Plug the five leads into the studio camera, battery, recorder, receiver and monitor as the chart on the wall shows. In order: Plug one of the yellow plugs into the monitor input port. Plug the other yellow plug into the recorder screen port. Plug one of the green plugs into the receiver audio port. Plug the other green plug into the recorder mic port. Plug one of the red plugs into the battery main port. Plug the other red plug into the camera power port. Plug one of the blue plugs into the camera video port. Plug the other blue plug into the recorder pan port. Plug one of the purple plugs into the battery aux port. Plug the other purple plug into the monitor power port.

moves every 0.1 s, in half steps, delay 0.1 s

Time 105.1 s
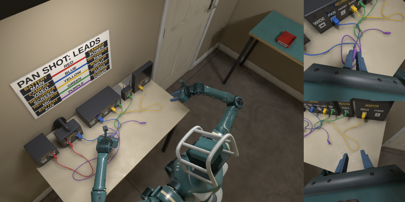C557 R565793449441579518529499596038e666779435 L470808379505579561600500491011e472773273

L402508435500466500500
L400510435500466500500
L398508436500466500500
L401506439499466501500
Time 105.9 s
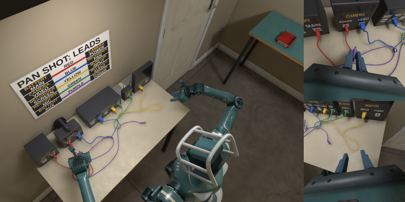C557 R565793449441579518529499596038e666779435 L428811352475579556592500540011e476777256

L401510436501466501500
L399512438499466501500
L402510440499466501500
L403516459499468501500
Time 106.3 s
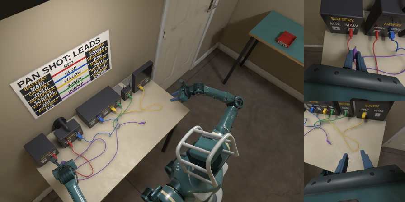C557 R565793449441579518529499596038e666779436 L407813338462579548579500561011e477777255

L405526476500474500500
L426532502500484500500
L451530520
L472518526
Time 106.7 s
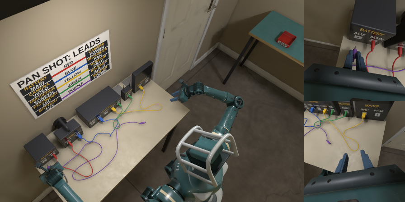C557 R565793449441579518529499596038e666779436 L389819335455579542568500573011e473778265

L482506522
L489500515
L492500510
L496500504
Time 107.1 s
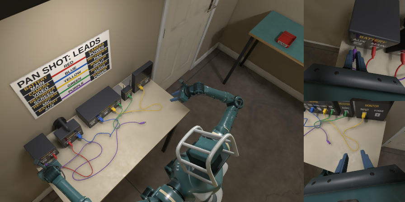C557 R565793449441579518529499596038e666779436 L385820339455579542568500573011e471779273

L497500503
hold
hold
hold
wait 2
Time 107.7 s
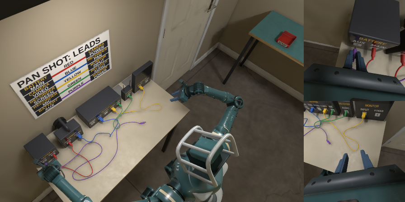C557 R565793449441579518529499596038e666779436 L385820339455579542568500573011e471779275

L501500504
L504500507
hold
L500500503
L497500503
